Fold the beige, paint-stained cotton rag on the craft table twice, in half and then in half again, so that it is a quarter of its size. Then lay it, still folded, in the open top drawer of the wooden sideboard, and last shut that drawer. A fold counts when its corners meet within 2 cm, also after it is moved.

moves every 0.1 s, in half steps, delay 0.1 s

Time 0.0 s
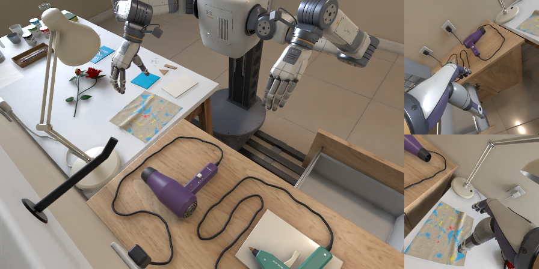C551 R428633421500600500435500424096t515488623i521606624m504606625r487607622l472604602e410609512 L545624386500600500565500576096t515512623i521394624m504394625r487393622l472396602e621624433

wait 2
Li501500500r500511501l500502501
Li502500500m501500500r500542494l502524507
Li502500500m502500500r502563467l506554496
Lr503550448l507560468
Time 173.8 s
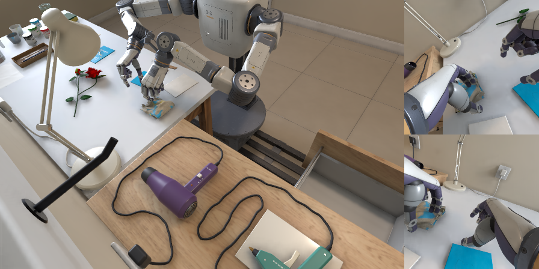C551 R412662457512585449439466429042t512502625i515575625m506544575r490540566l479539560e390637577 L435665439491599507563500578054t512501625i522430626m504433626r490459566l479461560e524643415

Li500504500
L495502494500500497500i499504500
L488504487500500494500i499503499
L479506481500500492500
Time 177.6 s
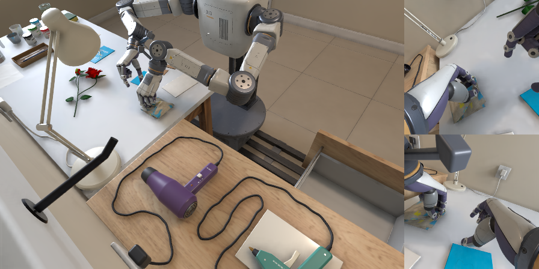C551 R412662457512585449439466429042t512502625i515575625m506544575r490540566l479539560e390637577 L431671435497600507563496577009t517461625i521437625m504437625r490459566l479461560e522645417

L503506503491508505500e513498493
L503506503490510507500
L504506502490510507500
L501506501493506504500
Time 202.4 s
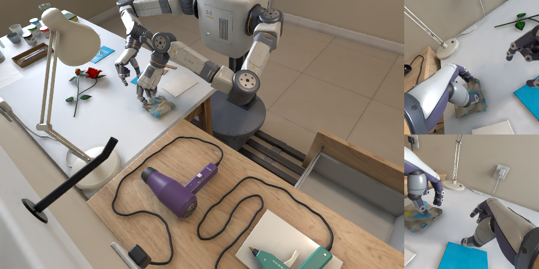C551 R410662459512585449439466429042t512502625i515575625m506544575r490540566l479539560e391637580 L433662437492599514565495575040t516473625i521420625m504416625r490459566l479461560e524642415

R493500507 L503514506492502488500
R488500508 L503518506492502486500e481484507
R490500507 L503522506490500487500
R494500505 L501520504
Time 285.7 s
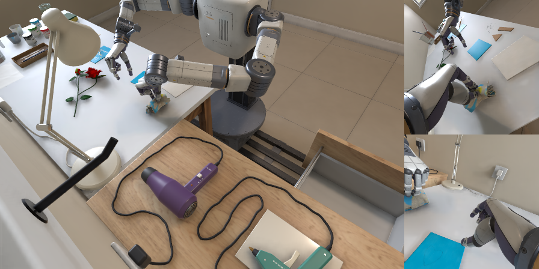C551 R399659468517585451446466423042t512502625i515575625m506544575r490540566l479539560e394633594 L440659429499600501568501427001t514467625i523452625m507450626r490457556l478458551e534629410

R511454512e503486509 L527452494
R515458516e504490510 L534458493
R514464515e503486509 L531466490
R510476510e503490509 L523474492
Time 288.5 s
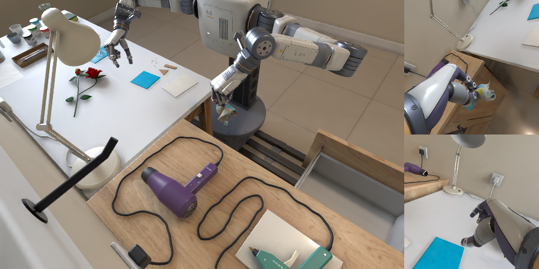C551 R402647472517585450447466423042t512502625i515575625m506544575r490540566l479539560e395628596 L508643397498600500592502539000t513467625i523453624m507450625r490457556l478458551e605622420

L600502431499444499500i499505498
L600502431499442499500
L600504431501444499500
L600502431500444500500
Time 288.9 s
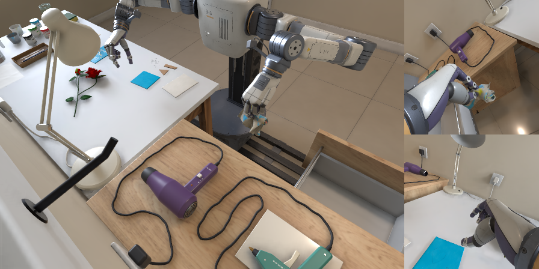C551 R402647472517585450447466423042t512502625i515575625m506544575r490540566l479539560e395628596 L530643383498600499568502574000t513466625i524454624m507450625r490457556l478458551e618625430

L601504429499444499500
L598506429499444499500
L591512428499448499500
L586518428499450499500
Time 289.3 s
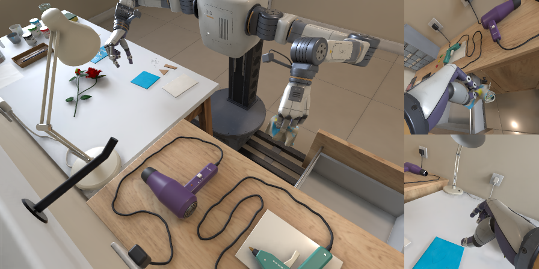C551 R402647472517585450447466423042t512502625i515575625m506544575r490540566l479539560e395628596 L551644368499600498533502595000t512466625i524454624m507450625r490457556l478458551e623626436

L583524428499452499500
L580528425499454499500
L579530423497456500500
L577528425496456498500
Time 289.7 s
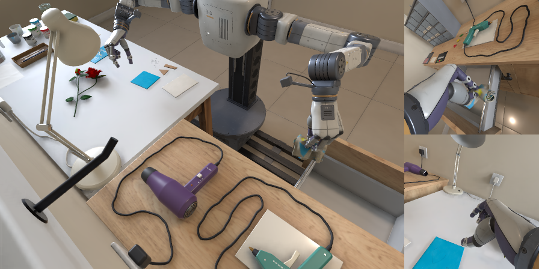C551 R402647472517585450447466423042t512502625i515575625m506544575r490540566l479539560e395628596 L569649352500600498498502600000t512466625i524454624m507450625r490457556l478458551e624626436

L579528426497454497500
L576528426499454499500
L574530424497456500500
L573534429496460498500
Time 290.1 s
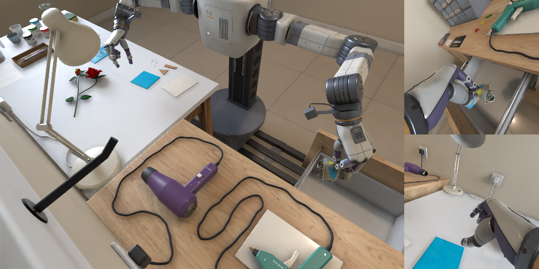C551 R402647472517585451447466423042t512502625i515575625m506544575r490540566l479539560e395628596 L586655337501600497465503594000t512466625i524454624m507450625r490457556l478458551e620626432

L567542434496464498500
L557548441496470496500
L551554446496476496500
L548560452496480496500
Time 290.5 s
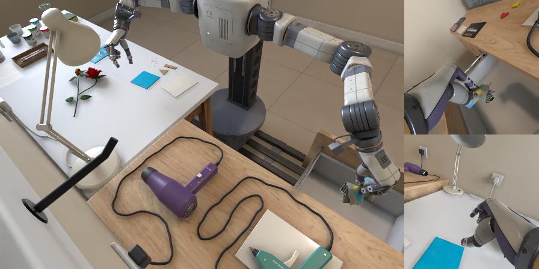C551 R402647472517585451447466423042t512502625i515575625m506544575r490540566l479539560e395628596 L601664323503600495443506582000t512466625i524454624m507450626r490457556l478458551e613627425

L544558456494482497500
L538554459494484497500
L529542467497488497500e461496473
L518528478499492499500
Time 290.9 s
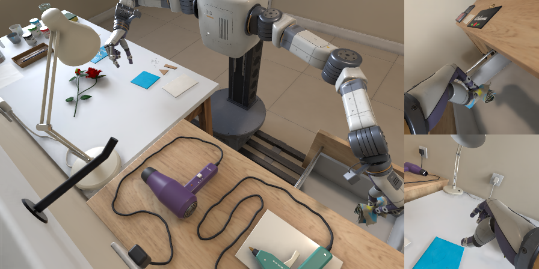C551 R402647472517585451447466423042t512502625i515575625m506544575r490540566l479539560e395628596 L611676314506600493433509573000t512466625i524454624m507450626r490457556l478458551e605631420

L509510489
hold
hold
L499500499
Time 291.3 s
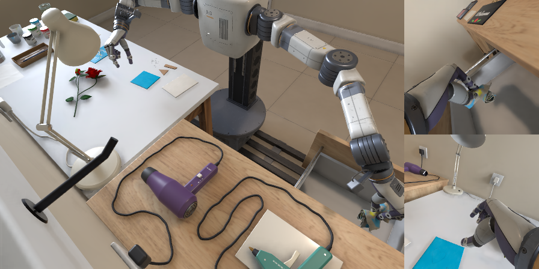C551 R402647472517585451447466423042t512502625i515575625m506544575r490540566l479539560e395628596 L612678312507600493431510572000t512466625i524454624m507450626r490457556l478458551e601630417

hold
hold
hold
hold
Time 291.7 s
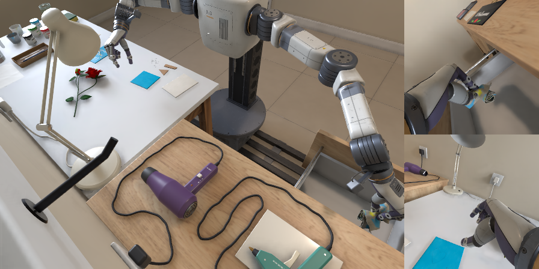C551 R402647472517585451447466423042t512502625i515575625m506544575r490540566l479539560e395628596 L612678312507600493431510572000t512466625i524454624m507450626r490457556l478458551e601630417

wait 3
L503514500499496499500
L507532502497494497500
L508552503497492497500
L511564503497490497500
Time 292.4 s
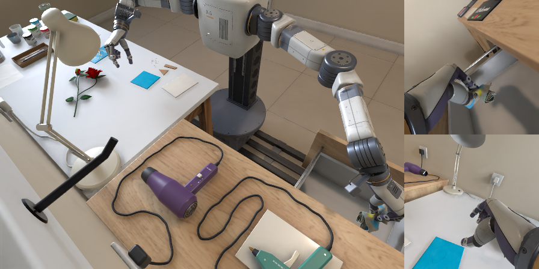C551 R402647472517585451447466423042t512502625i515575625m506544575r490540566l479539560e395628596 L613683312508599492429512570000t512466625i524454624m507450626r490457556l478458551e600631417

L508566503497490497500
L503560503497494497500
L497550506
L493542510499498499500
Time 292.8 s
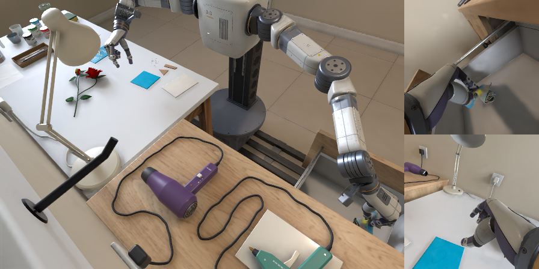C551 R402647472517585451447466423042t512502625i515575625m506544575r490540566l479539560e395628596 L615696313511599491426514565000t512466625i524454624m507450626r490457556l478458551e598635416

L485530517
L482520522
L481516526
L479516528
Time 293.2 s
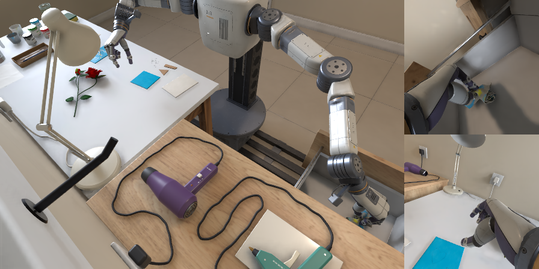C551 R402647472517585451447466423042t512502625i515575625m506544575r490540566l479539560e395628596 L612702317511599490425515565000t512466625i524454624m507450626r490457556l478458551e600637417

L481514526503500503500
L479512525504500504500
L479510525505500506500
L478510526507500507500
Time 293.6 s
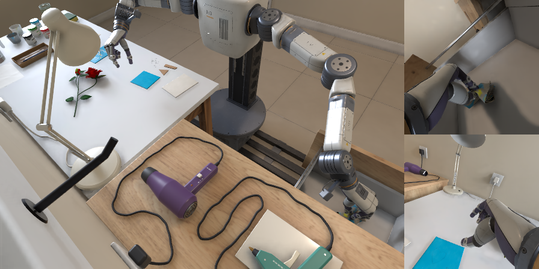C551 R402647472517585451447466423042t512502625i515575625m506544575r490540566l479539560e395628596 L607705322510599492425513565000t512466625i524454624m507450626r490457556l478458551e605636420

L481510526508500509500
L482512525508500509500
L482512522508500512500
L482510519511500514500
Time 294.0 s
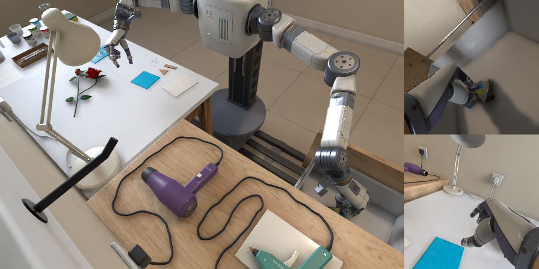C551 R402647472517585451447466423042t512502625i515575625m506544575r490540566l479539560e395628596 L603708328503600497424504565000t512466625i524454624m507450626r490457556l478458551e607635422

L488506517511500512500
L491506514507500507500
L496504507504500504500
hold
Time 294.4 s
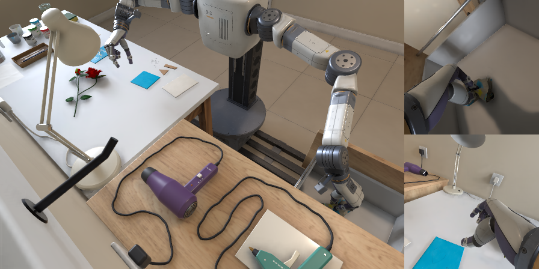C551 R402647472517585451447466423042t512502625i515575625m506544575r490540566l479539560e395628596 L600709332496600503424495565000t512466625i524454624m507450626r490457556l478458551e609635422

hold
hold
L503500497507500507500
L507500493514500515500
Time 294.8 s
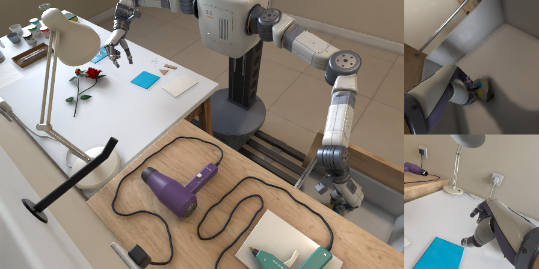C551 R402647472517585451447466423042t512502625i515575625m506544575r490540566l479539560e395628596 L600709332495600504425493565000t512466625i524454624m507450626r490457556l478458551e609635422

L509502489515500519500
L512506486514500517500
L512508486510500510500e468504481
L513510488
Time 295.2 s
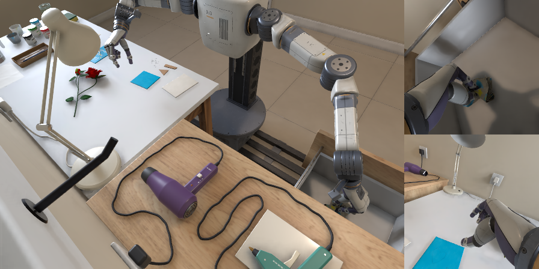C551 R402647472517585451447466423042t512502625i515575625m506544575r490540566l479539560e395628596 L602710330482597514426477564000t512466625i524454624m507450626r490457556l478458551e604637420

L515508486
L515510486497500497500
L513510485495500494500
L512508486493500493500
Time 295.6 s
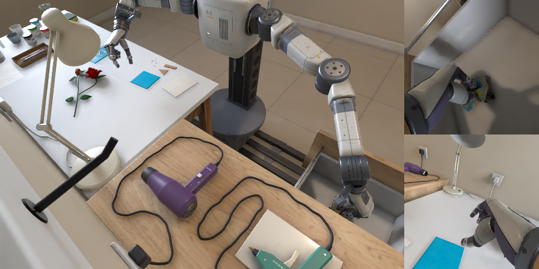C551 R402647472517585451447466423042t512502625i515575625m506544575r490540566l479539560e395628596 L604712327483598514426478564000t512466625i524454624m507450626r490457556l478458551e599638417

L510506488493500493500
L507506490495500494500
L504506496
hold
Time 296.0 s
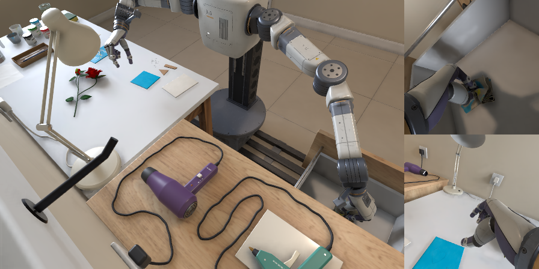C551 R402647472517585450447466423042t512502625i515575625m506544575r490540566l479539560e395628596 L606713324487599510426484565000t512466625i524454624m507450626r490457556l478458551e597639416

hold
hold
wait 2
Le496490496
hold
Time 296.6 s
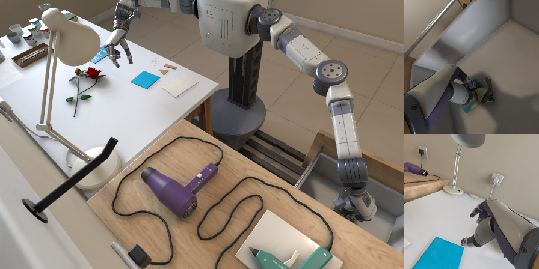C551 R402647472517585450447466423042t512502625i515575625m506544575r490540566l479539560e395628596 L607714324488599510426484565000t512466625i524454624m507450626r490457556l478458551e598639416

Le495484494
Le493482493
hold
Le490484493
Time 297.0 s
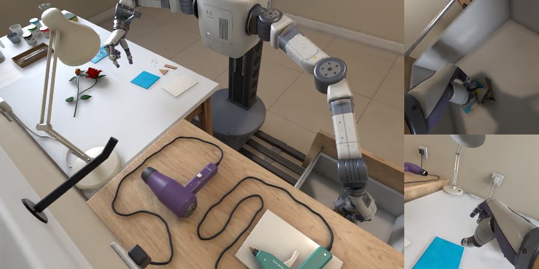C551 R402647472517585450447466423042t512502625i515575625m506544575r490540566l479539560e395628596 L606713324488599510426484565000t512466625i524454624m507450626r490457556l478458551e596636415

hold
Le490484493
hold
Le490488493
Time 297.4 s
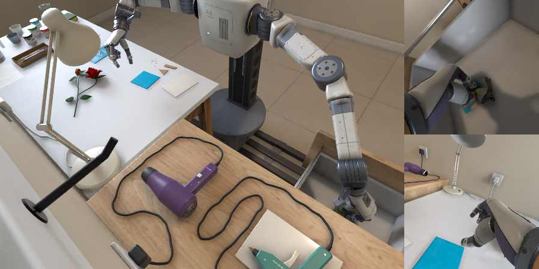C551 R402647472517585451447466423042t512502625i515575625m506544575r490540566l479539560e395628596 L607714324488599510425484565000t512466625i524454624m507450626r490457556l478458551e595633414

hold
hold
hold
L501506499495500491500
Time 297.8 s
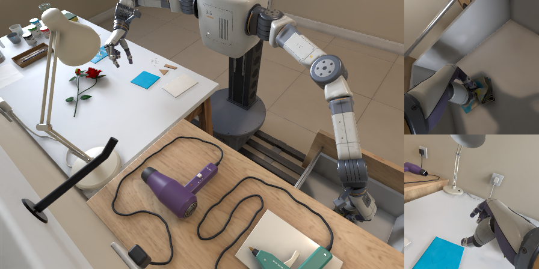C551 R402647472517585450447466423042t512502625i515575625m506544575r490540566l479539560e395628596 L606714324487599510425484565000t512466625i524454624m507450626r490457556l478458551e593631413

L501510499488500484500
L500512500486500485500e517498506
L500514500489500488500
L500516500492500491500
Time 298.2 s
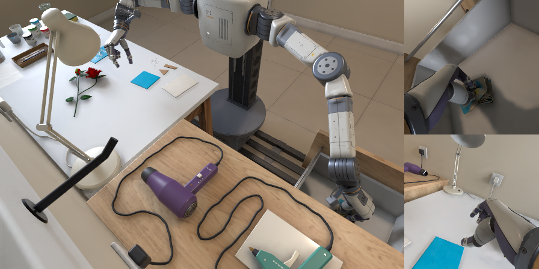C551 R402647472517585450447466423042t512502625i515575625m506544575r490540566l479539560e395628596 L607714324496600503425496565000t512466625i524454624m507450626r490457556l478458551e595630414

L500516500495500494500
hold
hold
hold
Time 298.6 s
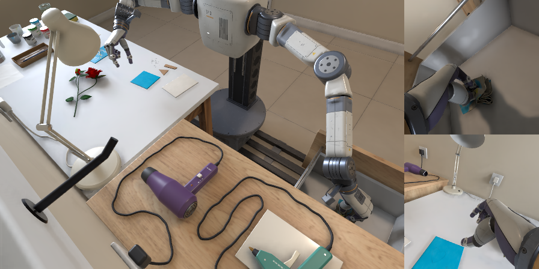C551 R402647472517585450447466423042t512502625i515575625m506544575r490540566l479539560e395628596 L607714324500600499425500566000t511466625i524454624m507449626r490457556l478458551e597630415

L501512499e501508501
L501508499e507510504
L503506500
hold
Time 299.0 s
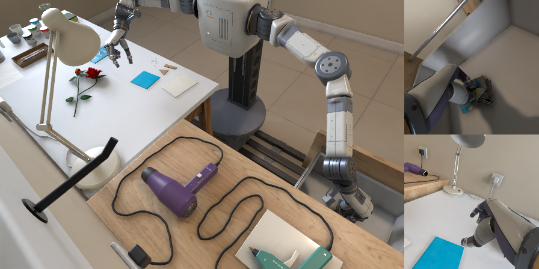C551 R402647472517585450447466423042t512502625i515575625m506544575r490540566l479539560e395628596 L607714324500600499424500566000t512466625i524454624m507449626r490457556l478458551e597631415

hold
hold
L500502500
L499498501
L497492503499500499500
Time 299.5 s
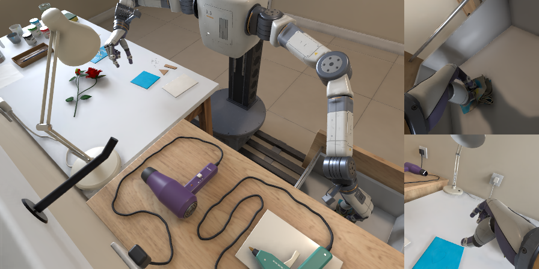C551 R402647472517585450447466423042t512502625i515575625m506544575r490540566l479539560e395628596 L607714324500600499425500566000t512466625i524454624m507450626r490457556l478458551e598630416

L496488507e518498510
L493486510e521500511
L490488512e519496512
L488492514e517498509
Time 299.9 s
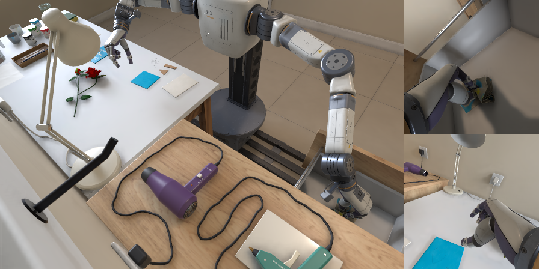C551 R402647472517585451447466423042t512502625i515575625m506544575r490540566l479539560e395628596 L606711326501600499425501566000t512466625i524454624m507450626r490457556l478458551e601630417

L488496514501500501500e514498509
L490502515504500504500e510502505
L488504514505500506500
L490504512504500504500
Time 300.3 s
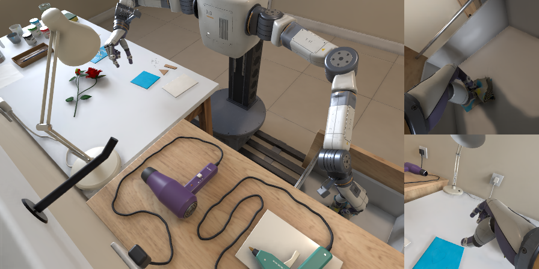C551 R402647472517585450447466423042t512502625i515575625m506544575r490540566l479539560e395628596 L603711329499600500425499566000t512466625i524454624m507450626r490457556l478458551e605629419

L493504510503500503500
L496502504
hold
hold
L498504504501500501500
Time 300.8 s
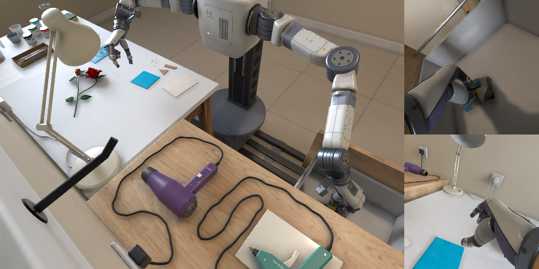C551 R402647472517585451447466423042t512502625i515575625m506544575r490540566l479539560e395628596 L601711330497600502425496566000t512466625i524454624m507450626r490457556l478458551e605629420

L496510507503500503500
L494514508501500501500
L493514510499500499500
L493512510496500496500
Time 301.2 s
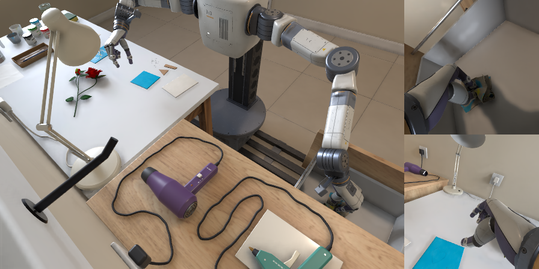C551 R402647472517585451447466423042t512502625i515575625m506544575r490540566l479539560e395628596 L601713331496600503425495566000t512466625i524454624m507450626r490457556l478458551e606630420

L496512507496500496500
L496510504497500497500
L497510503499500496500
hold
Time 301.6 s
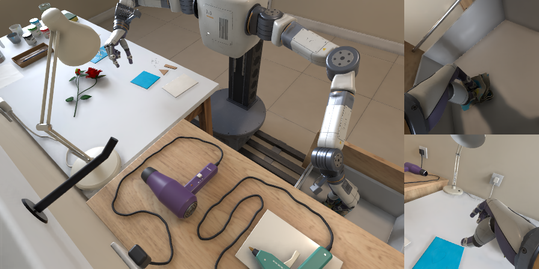C551 R402647472517585450447466423042t512502625i515575625m506544575r490540566l479539560e395628596 L600714333499600500425499566000t512466625i524454624m507450626r490457556l478458551e606630420

hold
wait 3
Lt502505500i500498501m500497500
hold
Lt501506500
